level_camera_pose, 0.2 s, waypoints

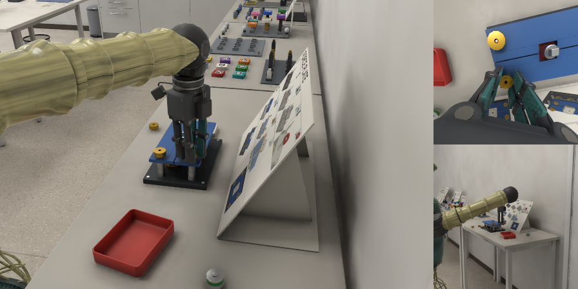R -55 447 753, 0 100 1, 63 -1 78, 23. Base. Camera 1358, 0 50 87, 100 -1 0
R486612438500600501563499578023 B500500500

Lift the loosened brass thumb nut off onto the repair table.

R486611438501600500522499598017
